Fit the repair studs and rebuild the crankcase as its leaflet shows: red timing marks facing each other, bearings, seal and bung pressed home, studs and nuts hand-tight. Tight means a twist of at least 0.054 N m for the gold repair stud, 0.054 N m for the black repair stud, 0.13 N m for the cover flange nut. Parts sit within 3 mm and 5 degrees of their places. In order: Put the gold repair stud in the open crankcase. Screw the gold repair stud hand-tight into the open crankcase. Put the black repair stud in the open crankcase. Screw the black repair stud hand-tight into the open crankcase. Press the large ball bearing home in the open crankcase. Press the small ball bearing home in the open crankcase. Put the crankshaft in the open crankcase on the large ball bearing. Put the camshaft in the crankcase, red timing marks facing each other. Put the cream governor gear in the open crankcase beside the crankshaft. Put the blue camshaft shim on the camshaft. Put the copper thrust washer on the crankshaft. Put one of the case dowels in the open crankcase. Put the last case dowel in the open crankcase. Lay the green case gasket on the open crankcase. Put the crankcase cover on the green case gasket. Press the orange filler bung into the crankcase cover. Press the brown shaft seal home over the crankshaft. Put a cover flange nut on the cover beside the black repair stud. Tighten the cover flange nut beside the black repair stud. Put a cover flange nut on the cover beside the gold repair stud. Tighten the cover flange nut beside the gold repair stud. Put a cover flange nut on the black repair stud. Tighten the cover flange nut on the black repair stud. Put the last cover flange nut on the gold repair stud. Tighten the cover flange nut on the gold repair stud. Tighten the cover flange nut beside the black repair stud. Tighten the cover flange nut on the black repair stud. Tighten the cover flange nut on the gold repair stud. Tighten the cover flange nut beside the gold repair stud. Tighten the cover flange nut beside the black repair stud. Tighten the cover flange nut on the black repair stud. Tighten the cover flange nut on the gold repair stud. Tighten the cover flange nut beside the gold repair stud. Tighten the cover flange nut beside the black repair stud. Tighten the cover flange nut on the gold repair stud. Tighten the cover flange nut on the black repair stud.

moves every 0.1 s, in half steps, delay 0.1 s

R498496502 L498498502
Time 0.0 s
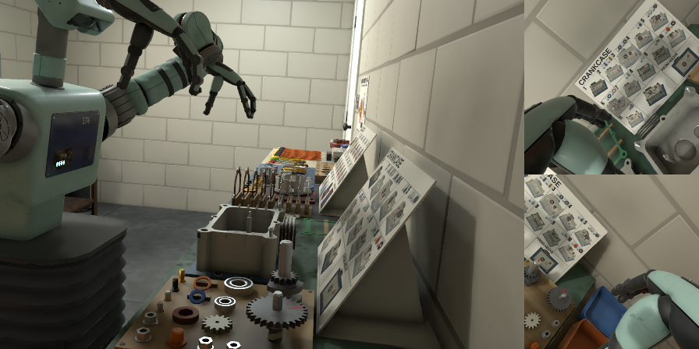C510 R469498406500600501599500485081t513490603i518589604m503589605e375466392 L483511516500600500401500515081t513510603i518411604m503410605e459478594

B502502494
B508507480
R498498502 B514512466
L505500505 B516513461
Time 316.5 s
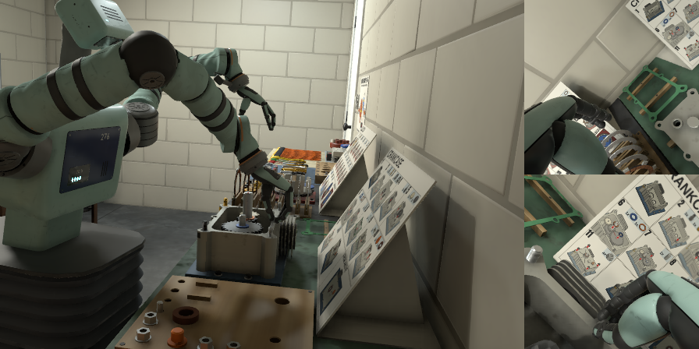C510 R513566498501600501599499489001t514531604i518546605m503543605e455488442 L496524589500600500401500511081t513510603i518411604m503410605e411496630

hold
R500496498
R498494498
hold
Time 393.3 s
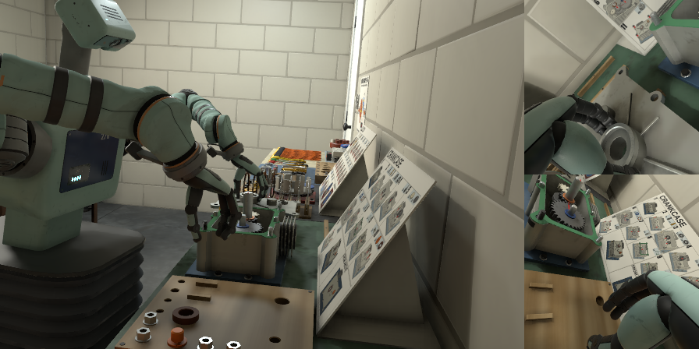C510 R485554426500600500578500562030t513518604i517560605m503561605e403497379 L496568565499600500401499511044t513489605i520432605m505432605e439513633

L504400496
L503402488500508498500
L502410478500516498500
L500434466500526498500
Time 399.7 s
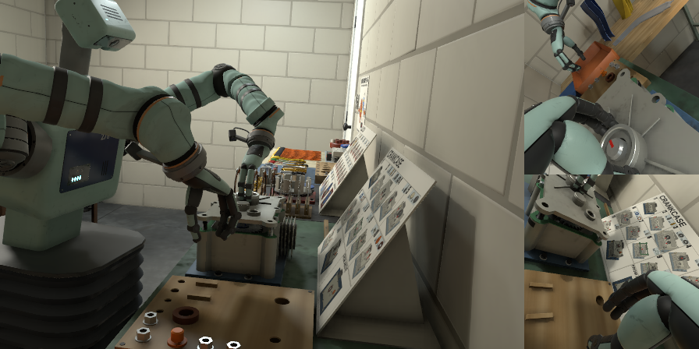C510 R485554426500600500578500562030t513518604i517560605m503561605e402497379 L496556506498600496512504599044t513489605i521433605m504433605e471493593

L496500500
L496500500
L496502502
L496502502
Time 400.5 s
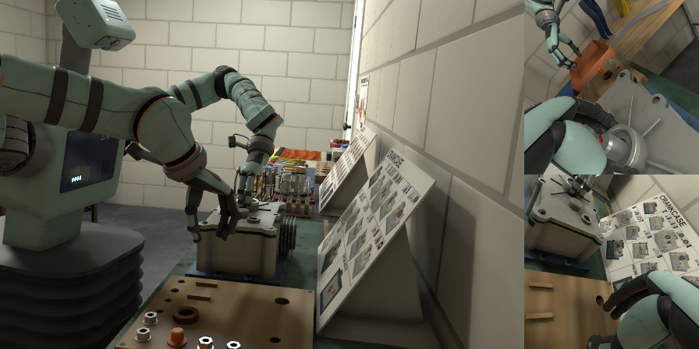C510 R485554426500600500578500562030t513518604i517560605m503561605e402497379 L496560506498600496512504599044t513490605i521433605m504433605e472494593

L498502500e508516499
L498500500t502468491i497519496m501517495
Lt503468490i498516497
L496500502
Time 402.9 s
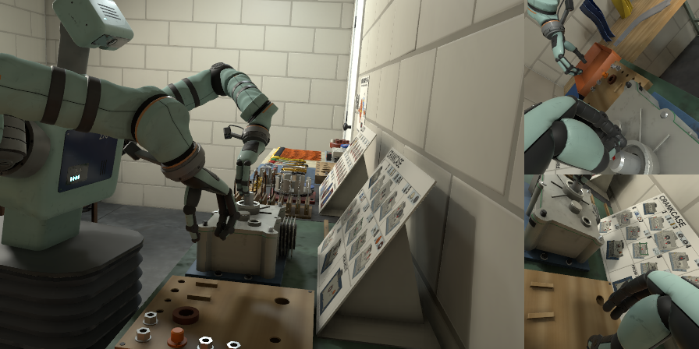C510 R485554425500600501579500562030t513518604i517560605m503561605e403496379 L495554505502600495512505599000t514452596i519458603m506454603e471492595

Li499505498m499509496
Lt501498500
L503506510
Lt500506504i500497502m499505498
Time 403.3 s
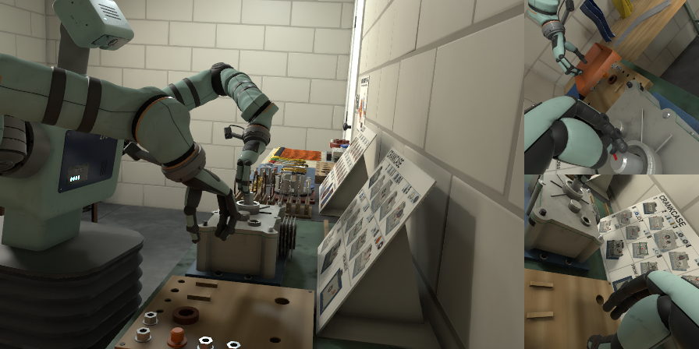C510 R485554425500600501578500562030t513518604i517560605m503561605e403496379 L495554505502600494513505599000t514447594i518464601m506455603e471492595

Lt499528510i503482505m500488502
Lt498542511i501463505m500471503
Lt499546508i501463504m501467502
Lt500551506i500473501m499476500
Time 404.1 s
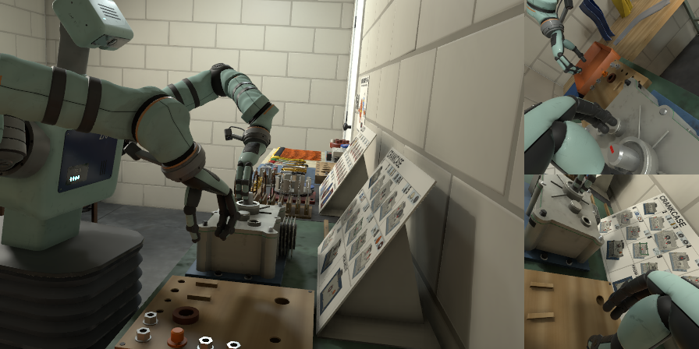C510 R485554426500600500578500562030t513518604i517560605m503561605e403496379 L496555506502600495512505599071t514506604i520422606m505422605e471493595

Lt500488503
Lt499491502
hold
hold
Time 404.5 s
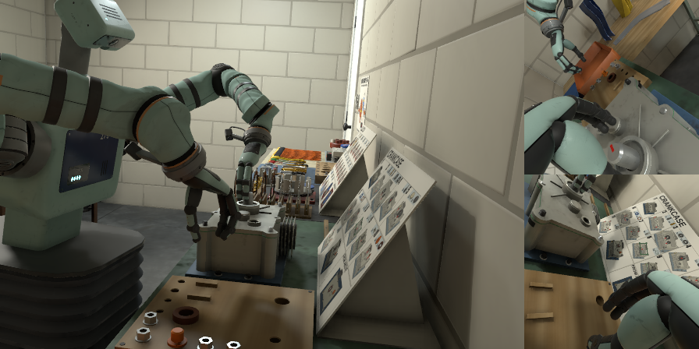C510 R485554426500600500578500562030t513518604i517560605m503561605e403496379 L495555506503600495512505599068t513502604i520421606m505422605e471493595

Lt500499500
hold
hold
L498492502
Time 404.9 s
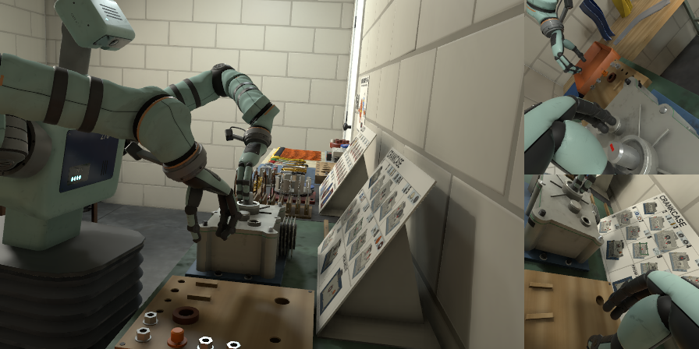C510 R485554426500600500578500562030t513518604i517560605m503561605e403496379 L496555506502600495512505599066t513500605i520421606m505422605e471493595

L500484502
L500476502
L500468502
L498470502
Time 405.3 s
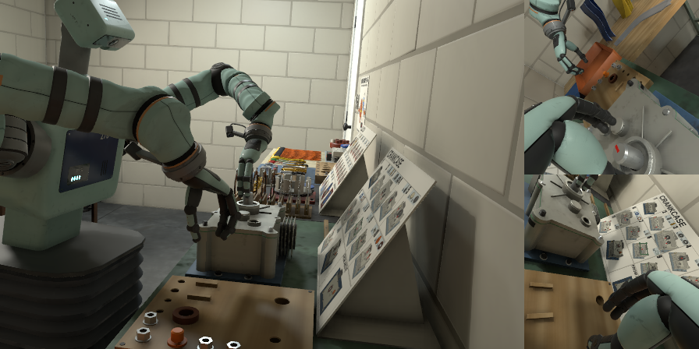C510 R485554426500600500578500562030t513518604i517560605m503561605e403496379 L496552506502600495512505599066t513500605i520421606m505422605e470492595

L496480500
L498488500
hold
hold
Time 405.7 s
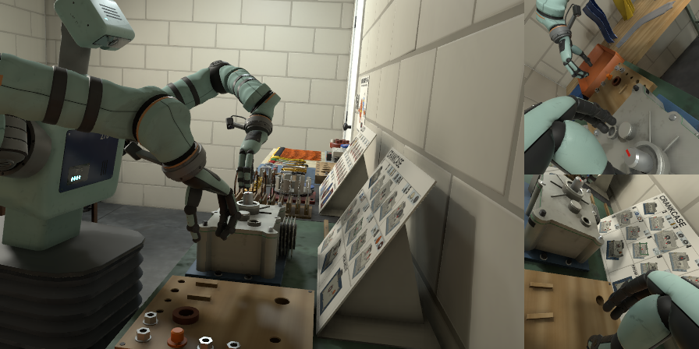C510 R485554426500600500578500562030t513518604i517560605m503561605e403496379 L496548506503600495512505599066t513500605i520421606m505422605e469491596

hold
hold
L496486502
L496470504
L497448516500492500500
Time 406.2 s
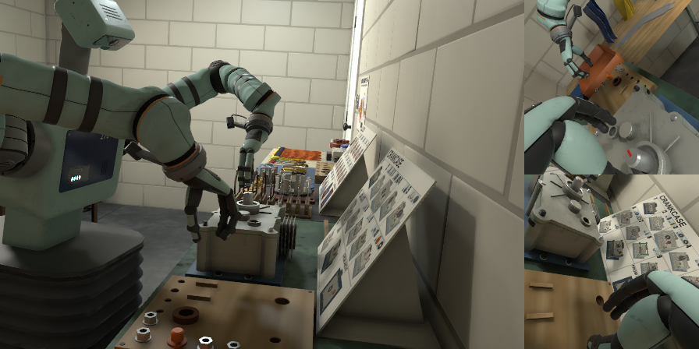C510 R485554426500600500578500562030t513518604i517560605m503561605e403496379 L496547506502600495512505599066t513500605i520421606m505422605e469490596

L496434532500482500500
L494444563500468502500
L494464589502456502500
L495482601502450502500
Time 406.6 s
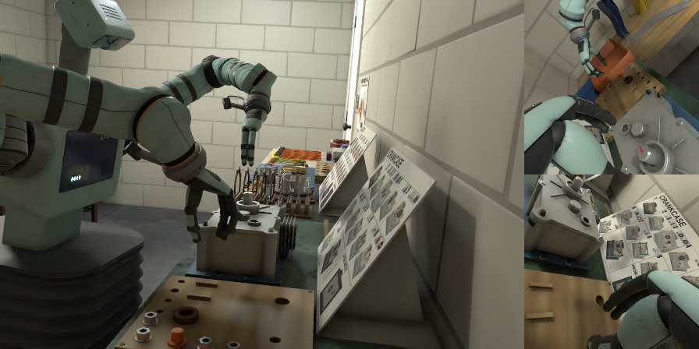C510 R485554426500600501578500562030t513518604i517560605m503561605e403496379 L496535514503600495498505600066t513500605i520421606m505422605e462487604

L495494603502448504500
L497498602502446504500
L497498600502446504500
L497500600502446504500
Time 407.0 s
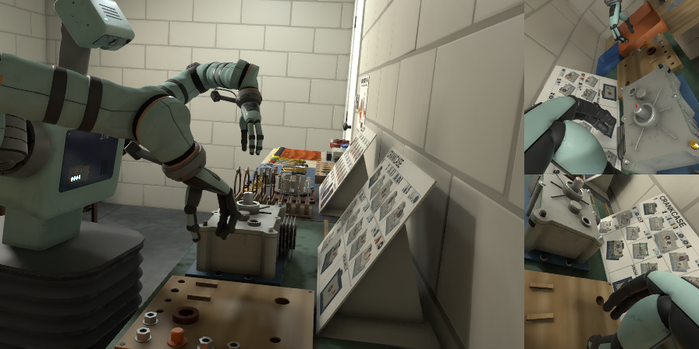C510 R485554426500600500578500562030t513518604i517560605m503561605e403496379 L495533536502600496459504591066t513500605i520421606m505422605e447494622

L497502600504446502500
L495502597504448502500e452556537
L494498589504452504500
L495496575504458504500
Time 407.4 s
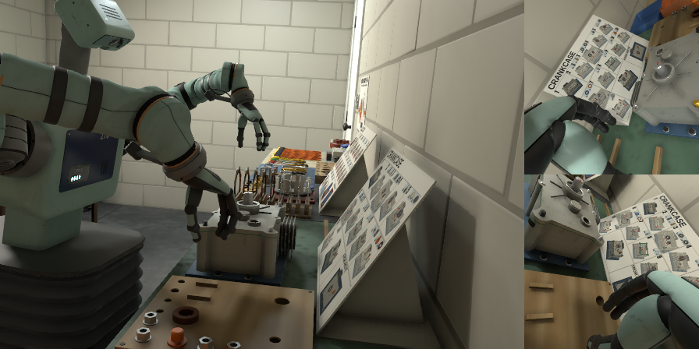C510 R485554426500600500578500562030t513518604i517560605m503561605e403496379 L495534558502600498426503568066t513500605i520421606m505422605e436509633

L496496558504466502500
L497496540504478502500
L498496524502486500500
hold
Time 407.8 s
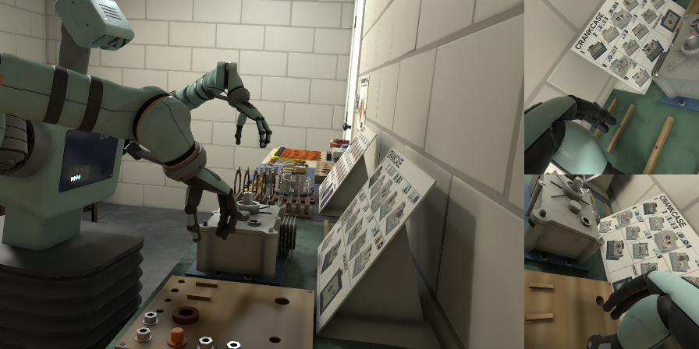C510 R485554426500600500578500562030t513518604i517560605m503561605e403496379 L495534571500600499412500547066t513500605i520421606m505422605e430515637

L498498502
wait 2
Ri500501500
Rt500497501i501505501m500502500
Rt500488501i501513502m501509501
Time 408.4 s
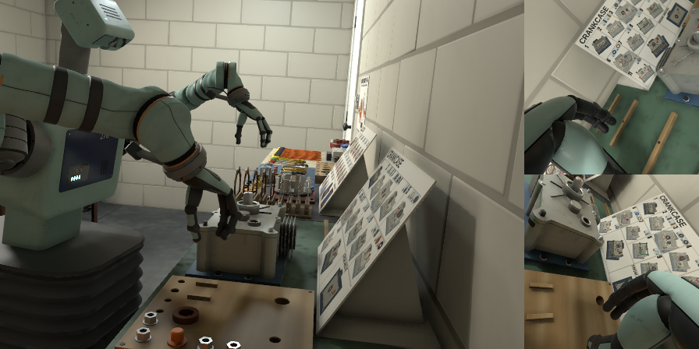C510 R485554426500600500578500562030t513518604i517560605m503561605e403496379 L495534572500600500410500544066t513500605i520421606m505422605e429515637

Rt500479501i502522501m501519502
Rt500476498i502522498m502525500
Rt500481497i502516497m502521498
Rm501512498
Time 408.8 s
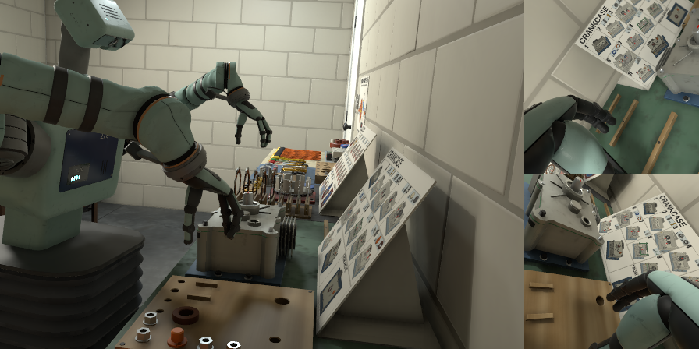C510 R485554426500600500578500562067t512500606i519582607m504578607e403496379 L495534573500600500410500544066t513500605i520421606m505422605e429515637

hold
hold
Ri500503499
hold
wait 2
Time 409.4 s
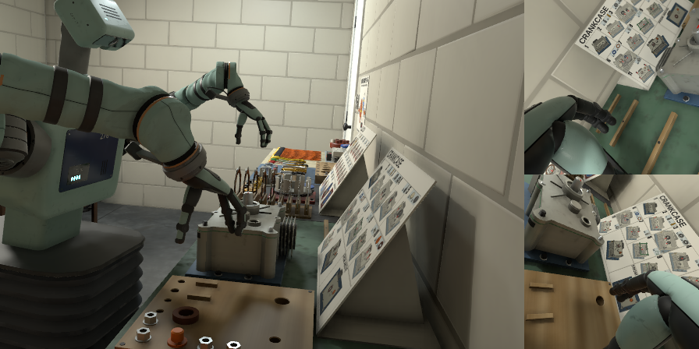C510 R485554426500600500578500562081t512489603i520589605m505589605e403496379 L495534572500600500410500544066t513500605i520421606m505422605e429515637

R495500486t500504501i500499500m500499500
R492500470500502500500t500512502i500493501m500493500
R482498449500506500500t500517502i500488501m500488500
R473496430500508500500t500515501i500490500m500488500
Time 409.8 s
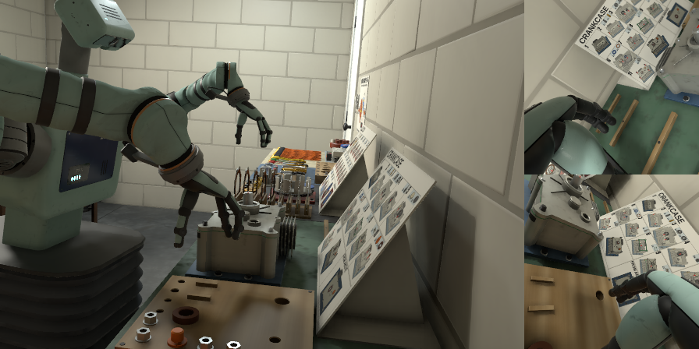C510 R484554421500600500579500561076t512496604i520583606m505586605e401497378 L495534573500600500410500544066t513500605i520421606m505422605e429515637

R468506420500508500500t500511500m500488500 L496496500
R471522424500508500500t500510500i500494499m500488500
R480544447500506500500t500511500i500491500m500488500
R488558473t500506500i500490500m500488500
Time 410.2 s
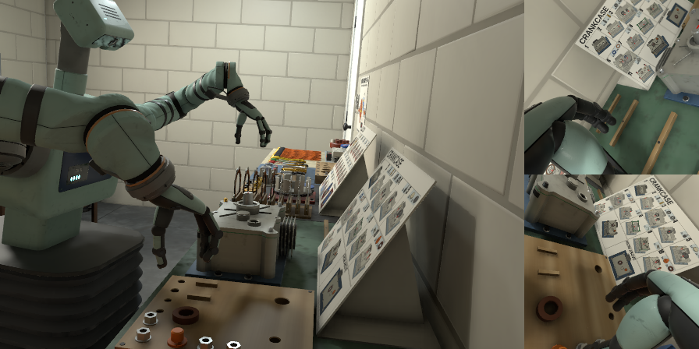C510 R478558405500600501583499556049t512510605i520573606m505570605e390500376 L495534573500600500410501544066t513500605i520421606m505422605e429515637

R495558488t500503500i500489500m500495500
R498550496t500503500i500495500m500496500
R498536498t500501500i500499500m500499500
R498522500t501506499i500498499m500496499
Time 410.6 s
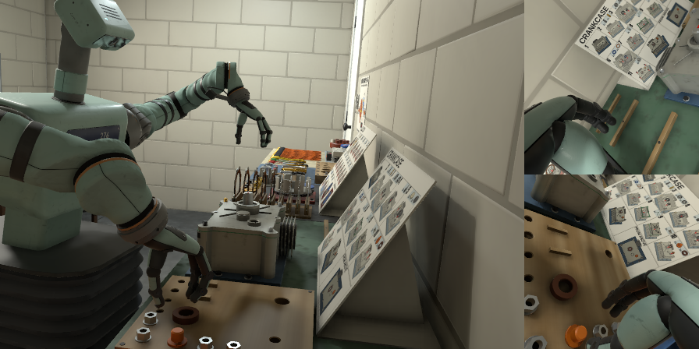C510 R477571402500600501583500556033t512516605i520563606m505562605e391504375 L495534573500600500410500544066t513500605i520421606m505422605e429515637

Rt500501500m500499500
Rt500505499i500495499m500498499
R498498502500502500500t500499500i500499500m500501500
hold
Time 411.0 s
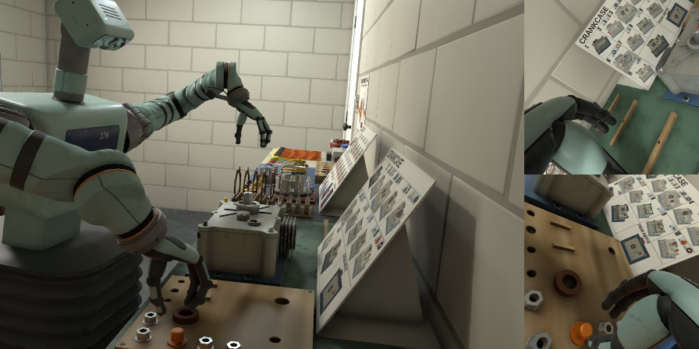C510 R477573402500600501583500555028t513520604i520559605m505560605e391504375 L495534573500600500410500544066t513500605i520421606m505422605e429515637

R498496500
R498498500
R498508500
R498518500
R498530500498498500500e516502501
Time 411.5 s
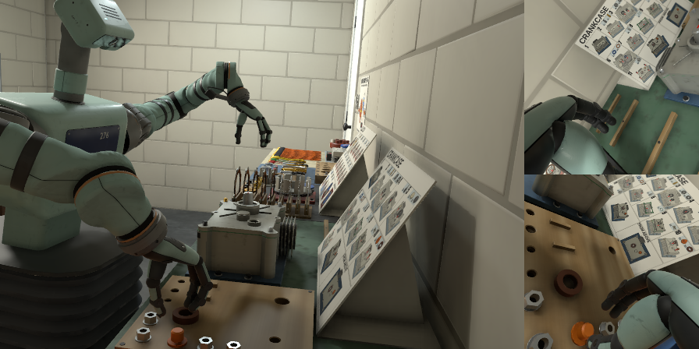C510 R477574403500600501584500555030t513518604i520560605m505561605e392504375 L495534573500600500410500544066t513500605i520421606m505422605e429515637

R498536502
R498528502
R498518500
R498506500500500500500
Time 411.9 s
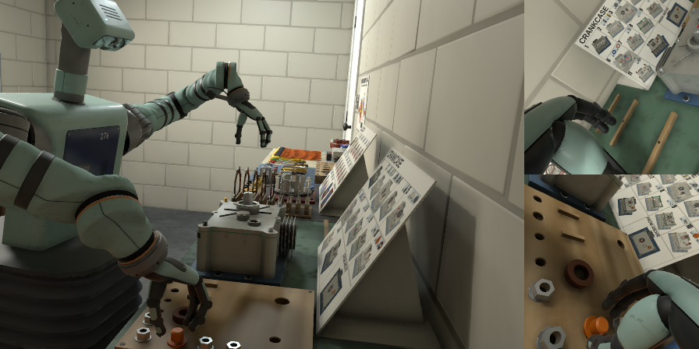C510 R477581403500600500583500556030t513518604i520560605m505561605e394505375 L495534573500600500410500544066t513500605i520421606m505422605e429516637

hold
hold
Rt500503500i500498500m500498500
Rt500505500i500496500m500496500
hold
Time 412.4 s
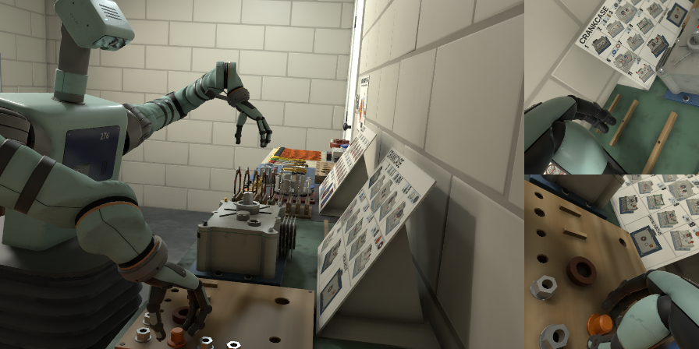C510 R477582403500600500583500556028t513519604i520559605m505560605e395506375 L495534573500600500410500544066t513500605i520421606m505422605e429516637

Rt500504500i500496500m500496500
Rt500504500i500496500m500496500
Ri500496500m500496500
Rt500504500i500496500m500496500
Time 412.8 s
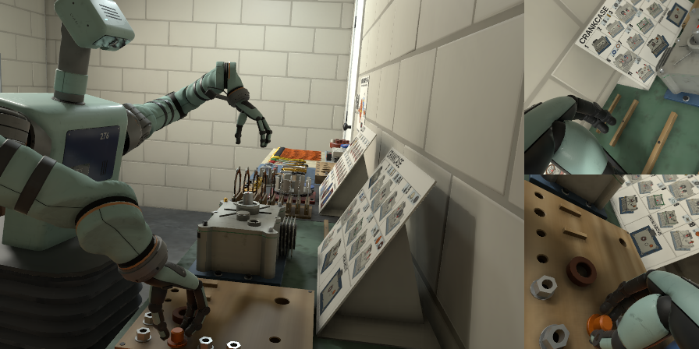C510 R477582403500600500583500556018t513524604i520554605m505555605e395506375 L495534573500600500410500544066t513500605i520421606m505422605e429516637

Rt500504500i500496500m500496500
Rt500504500i500496500m500498500
Rt500499500i500496500m500501500
Rt500503499i500499500m500499500
Rt500508498i499498499m500496499
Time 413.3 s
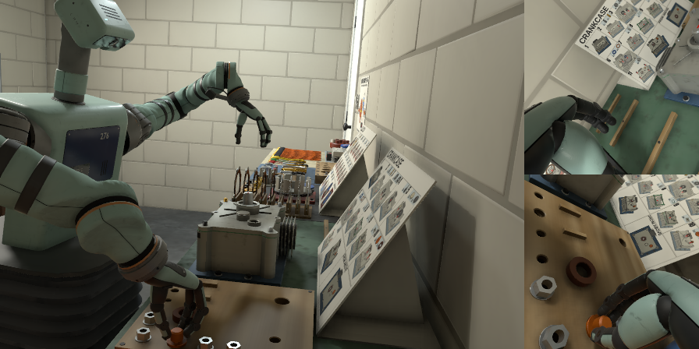C510 R477582403500600500583500556013t513526605i520550606m505553605e395506375 L495534573500600500410500544066t513500605i520421606m505422605e429516637

hold
Ri499497499
Rt501508498i500496499
R498496500m500495499
R498492500m500495498
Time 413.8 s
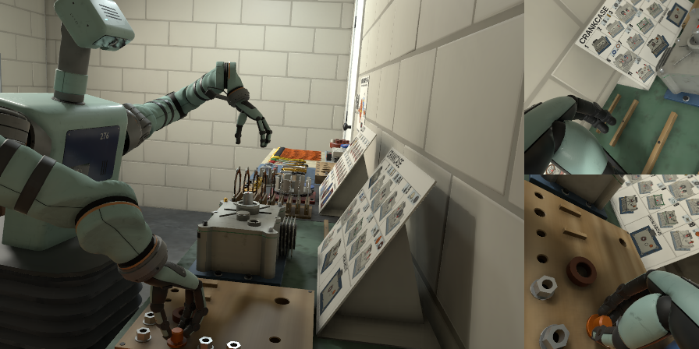C510 R477582403500600500583500556011t513528605i520551605m505553606e395506375 L495534573500600500410500544066t513500605i520421606m505422605e429516637

R498484500
R498478500
R498476500t500509497
R498476500
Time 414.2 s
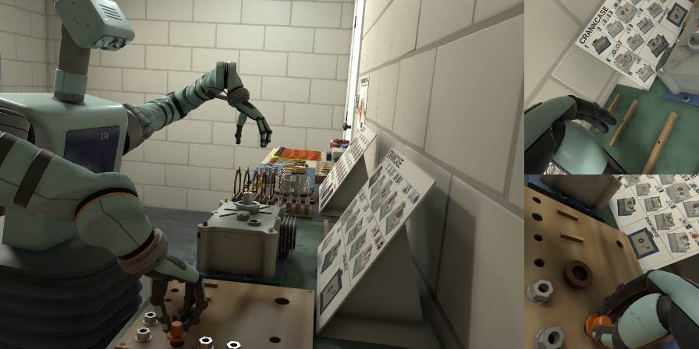C510 R477579403500600500583500556011t513528605i520550605m505552605e394505375 L495534573500600500410500544066t513500605i520421606m505422605e429516637

R500484500i499496498
hold
Rm500495498
Rt501510497
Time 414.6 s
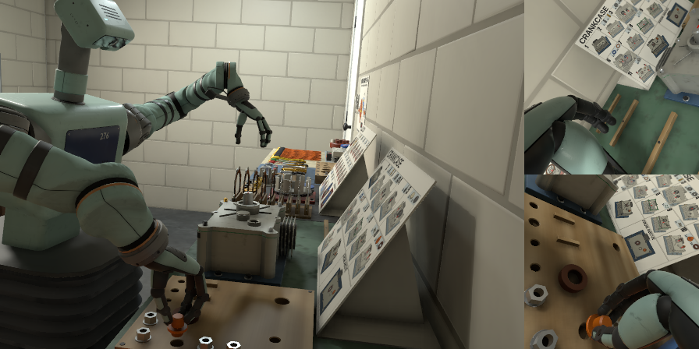C510 R477577403500600500583500556011t513528604i520550605m505552605e393505375 L495534573500600500410500544066t513500605i520421606m505422605e429516637

R496494500
R496482500i499495499
R498468500m500494498
R498442500t501511497
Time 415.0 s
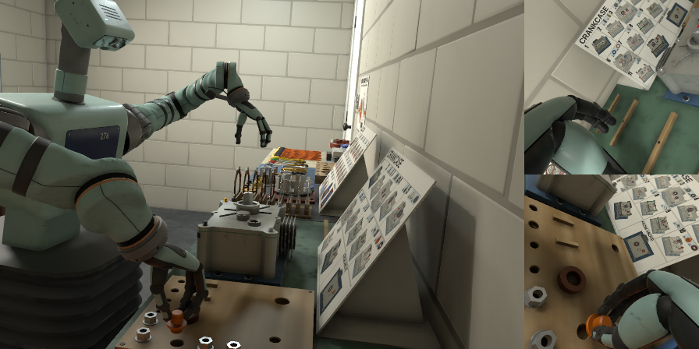C510 R477575402500600500583500556011t513528604i520550605m505552605e392504375 L495534573500600500410500544066t513500605i520421606m505422605e429516637

R500416506
R503402520
R509404538
R519432567e531474510
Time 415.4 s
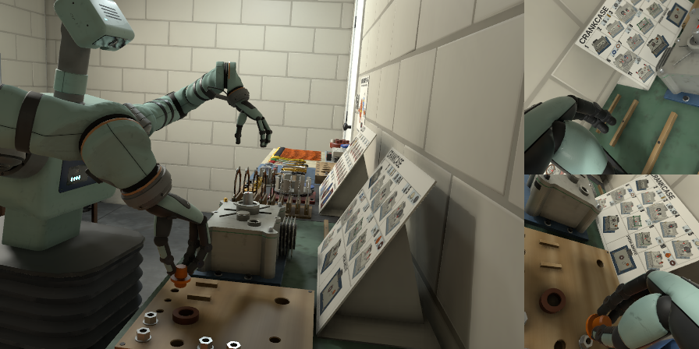C510 R478554407500600500583500556011t513528605i520550605m506552606e390500376 L495534573500600500410500544066t513500605i520421606m505422605e429516637

R526462590502500502500
R529482600
R529494604
R529498606
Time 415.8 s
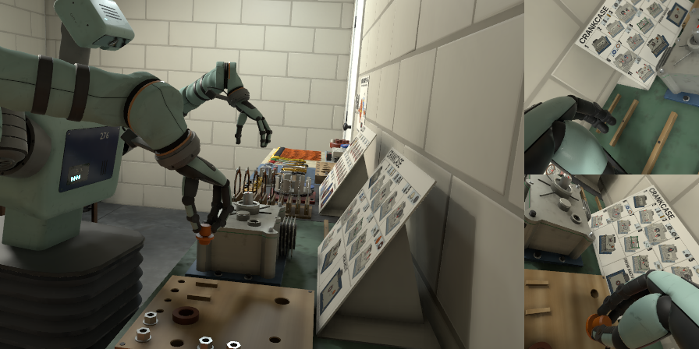C510 R484549425499600500583501555011t513528605i520550605m506552606e399496379 L495534573500600500410500544066t513500605i520421606m505422605e429515637

R529500608e581470539
R529500606
R529498606
R527498606
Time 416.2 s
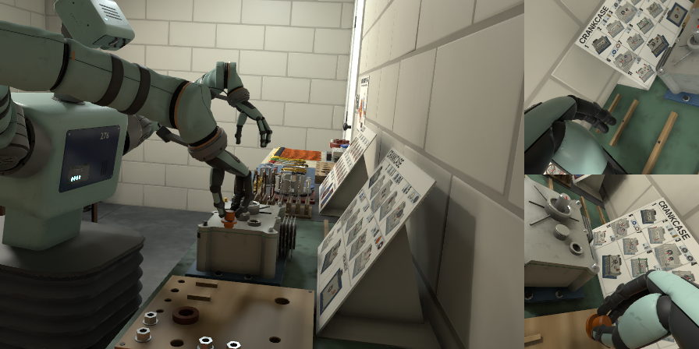C510 R492550449498600500583501556011t513528605i520550605m506552606e417490387 L495534573500600500410500544066t513500605i520421606m505422605e429515637

R525500607
R525500603
R523502597e563484576
R517504579
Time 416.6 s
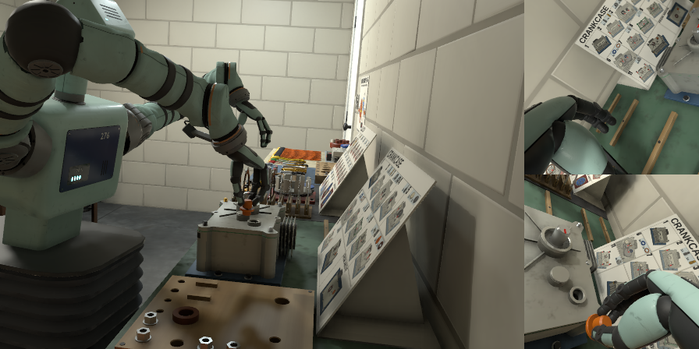C510 R498550472498600500583501556011t513528605i520550605m506552606e434486401 L495534573500600500410500544066t513500605i520421606m505422605e429515637

R514510555
R506514528
R500516506
hold
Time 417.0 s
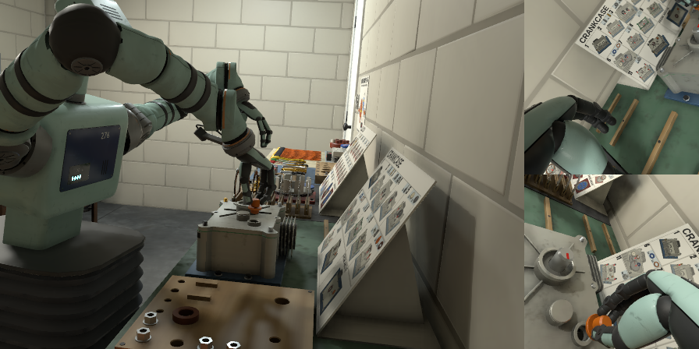C510 R501553483499600500583501556011t513528605i520550605m506552606e442484412 L495534573500600500410500544066t513500605i520421606m505422605e429515637

hold
R496498498
hold
R498498498
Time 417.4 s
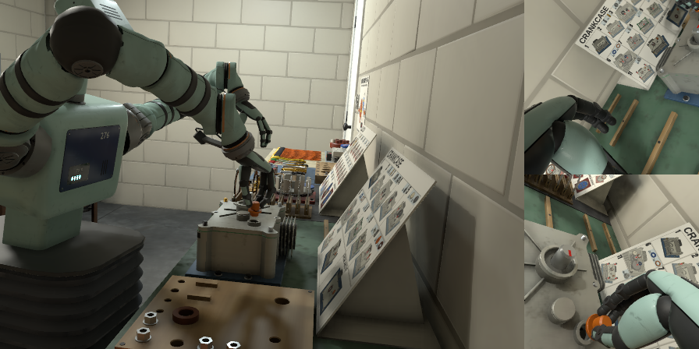C510 R501554483499600501583501556011t513528605i520550605m506552606e442485412 L495534573500600500410500544066t513500605i520421606m505422605e429515637

R498502498500500498500
R498506498
R498506496
R498506496
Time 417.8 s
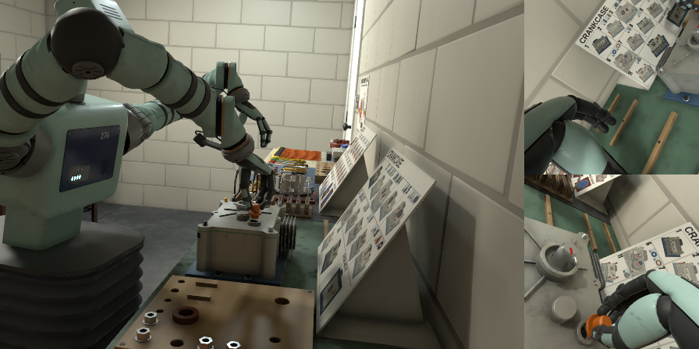C510 R501555482500600500583500556011t513528605i520550605m506552606e443485412 L495534573500600500410500544066t513500605i520421606m505422605e429515637

R498508498
R498508498
R496506498
R496508498m499493497
